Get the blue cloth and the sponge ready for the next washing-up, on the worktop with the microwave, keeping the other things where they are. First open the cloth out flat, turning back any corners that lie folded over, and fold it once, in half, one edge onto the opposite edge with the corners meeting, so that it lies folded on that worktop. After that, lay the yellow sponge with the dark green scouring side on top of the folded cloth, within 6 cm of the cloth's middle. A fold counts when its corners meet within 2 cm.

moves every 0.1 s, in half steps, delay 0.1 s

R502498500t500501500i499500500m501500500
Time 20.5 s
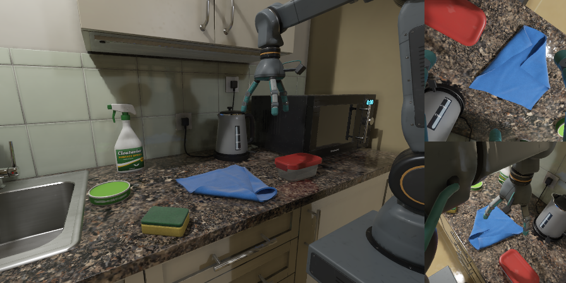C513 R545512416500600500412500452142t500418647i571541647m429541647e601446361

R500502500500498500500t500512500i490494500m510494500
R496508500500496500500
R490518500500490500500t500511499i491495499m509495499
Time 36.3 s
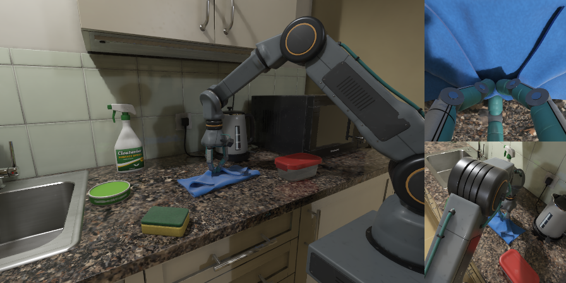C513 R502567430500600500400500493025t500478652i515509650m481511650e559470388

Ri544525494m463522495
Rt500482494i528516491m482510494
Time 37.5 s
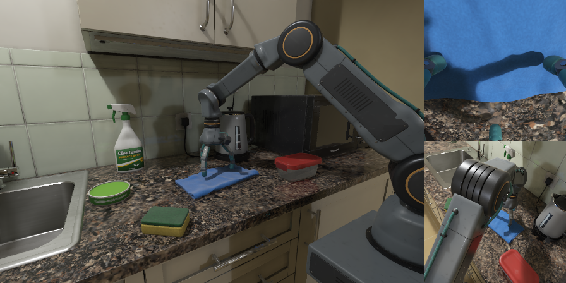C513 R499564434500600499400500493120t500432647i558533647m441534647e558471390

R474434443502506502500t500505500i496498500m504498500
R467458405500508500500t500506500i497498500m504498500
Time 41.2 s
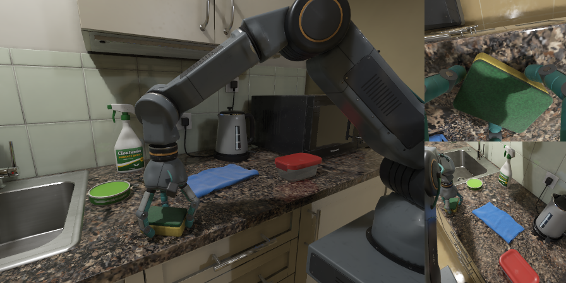C513 R474570355500600500401500517075t500455646i540523647m460523647e545471352

Rt500508500i493496500m507496500
Rt500505499i493496498m507496498
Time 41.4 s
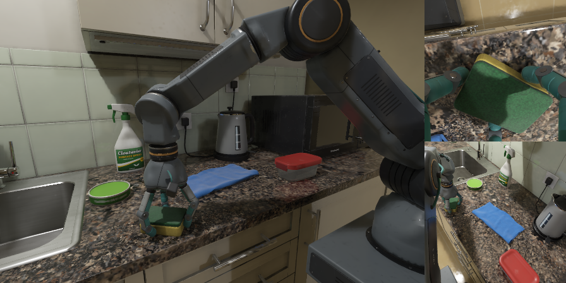C513 R474570355500600500401500517066t500460647i536520647m464520647e545471352

Rt500510497i487492496m513492496
Rt500513497i483490495m517490495
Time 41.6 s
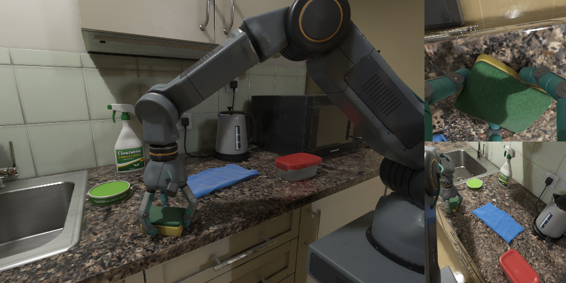C513 R474570355500600500401500517061t500462646i534519646m467519646e545471352

Rt500512497
R502490500t500511498i486493496m514493496
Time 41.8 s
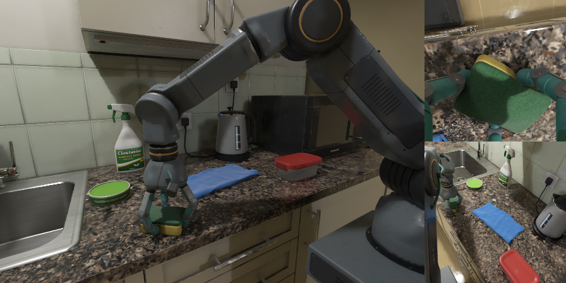C513 R474570355500600500401500517050t500467646i529516645m472516645e545471352

R502474500t500510497i487493496m513493496
R504450506
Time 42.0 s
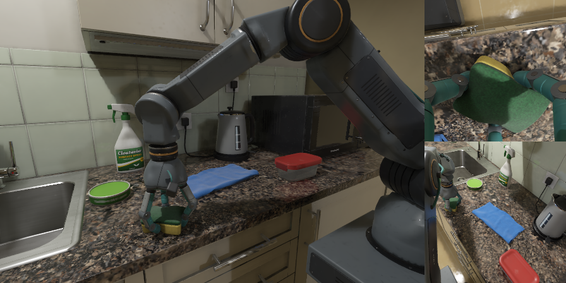C513 R474569355500600500401500517046t500469645i527515645m473515645e545471352

R508428514t500508498i490494497m510494497
R519424537t500506499i492496498m507496498
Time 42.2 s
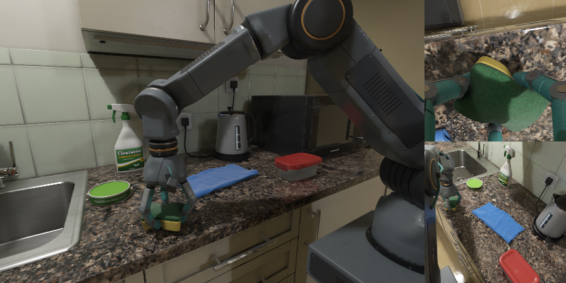C513 R474565356500600500401500517043t500470645i526514645m475514645e547469353

R534436565t500503500i495497499m505497499
R545458591t500502500i496498500m503498500
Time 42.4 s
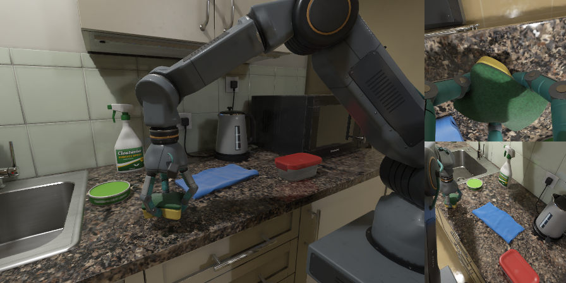C513 R477557360499600500401499517044t500470646i526515645m474515645e551466355

R553478606t500502500i497499500m503499500
R557492612t500502500i497499500m503499500
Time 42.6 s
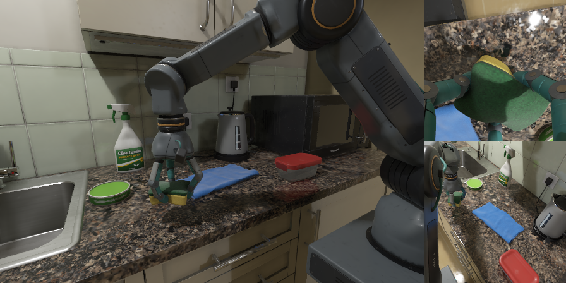C513 R481555369499600500401499517048t500468646i528516647m472516647e554464358

R559498616t500502500i497499499m503499499
R559498618i497498499
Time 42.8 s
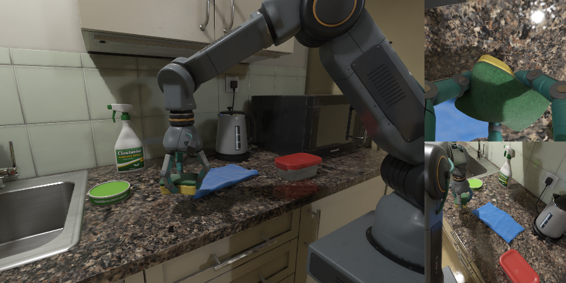C513 R484555376499600500401500517051t500467647i529517647m471517647e557462363

R559498616t500502499i497498499m503498499
R559498616
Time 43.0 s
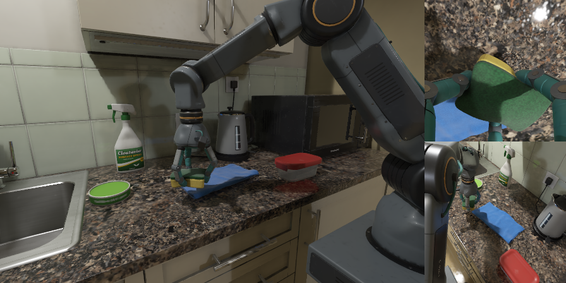C513 R489555386500600499401500517053t500466647i530518647m470517647e560461367

R559498616
R559500616t500507499i492495498m508495498
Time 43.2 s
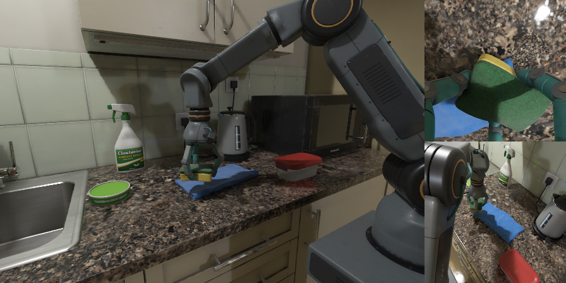C513 R494555396499600499401500517055t500465647i531518647m469518647e562461371

R559502614t500510497i487493496m513493496
R553510602t500512497i485491495m515491495
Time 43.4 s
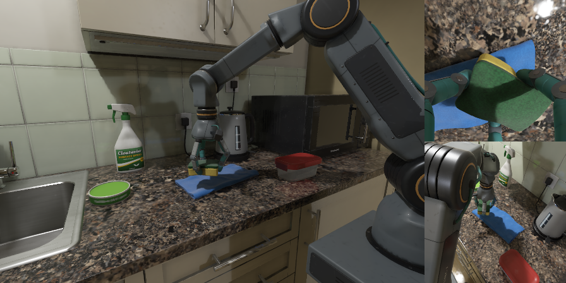C513 R500555408499600499401500517052t500467647i530517647m470517647e564461375

R542522581t500509497i487493496m513493496
R530536555t500506499i492496498m508496498
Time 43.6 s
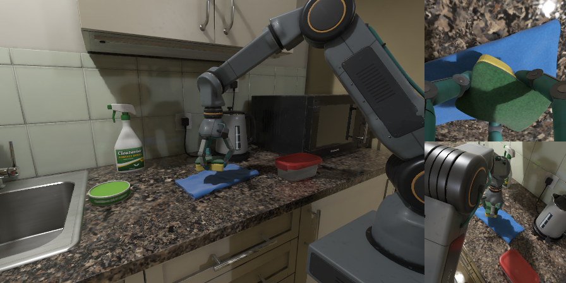C513 R503556415499600499401500517046t500469646i527515646m473515646e565462379

R519546535t500503500i495497499m505498499
R511548518t500502500i497498499m504498499
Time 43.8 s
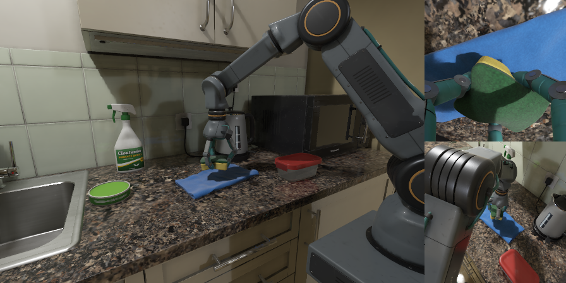C513 R506560420500600499401500517047t500469646i527516646m473515646e565463381

R506546508i497498499m503498499
R504536504t500503499i497498499m503498499
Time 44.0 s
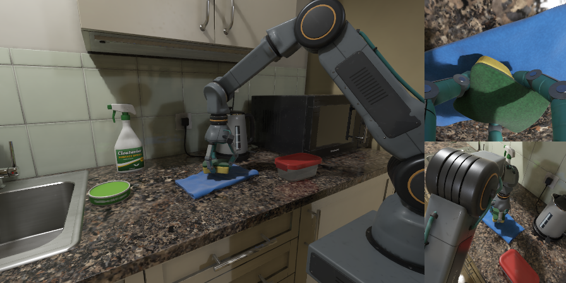C513 R506564421500600500401500517049t500468647i529516647m472516647e563464382

Rt500503499i496498499m503498499
Rt500503499i496498499
